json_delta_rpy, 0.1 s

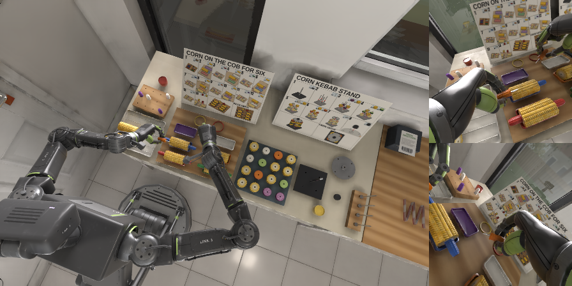R 537 -222 119, 31 11 -94, 79 52 32, 12, tips 14 32 124, 23 59 125, 6 59 125, -10 43 55, -22 42 51. L 446 -33 111, 2 -44 -90, -100 -2 -1, 12, tips 15 -33 124, 23 -60 125, 6 -59 125, -10 -43 56, -22 -42 51. Base. Camera 241 -380 1159, 25 9 -96, 33 -94 0

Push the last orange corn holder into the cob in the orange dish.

{"right": {"position": {"x": -5.9, "y": -17.4, "z": -1.1}, "rotation": {"roll": 2.7, "pitch": 2.4, "yaw": -2.3}, "grip": 0.00}, "left": {"position": {"x": 2.3, "y": -24.0, "z": -0.1}, "grip": 0.00}}
